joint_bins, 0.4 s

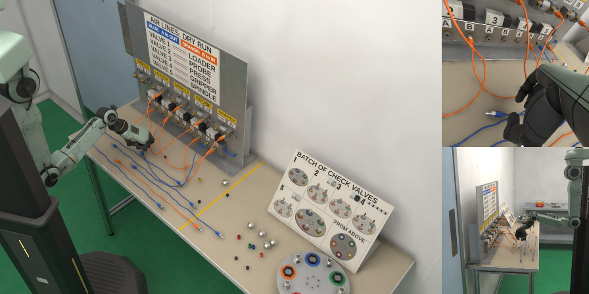R joints 21 -10 116 -19 -79 54, 449 -190 70, 13 14 -98, 29 -95 -10, 12, tips 22 34 129, 23 78 130, 8 53 90, -13 48 80. Torso joints 792. Base. Camera -844 -903 1464, 69 18 -70, 25 -97 0

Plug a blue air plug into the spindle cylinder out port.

130 127 109 131 147 124 26 128 128 128 128 128 128 128 128 128 128 128 128 128 128 128 128
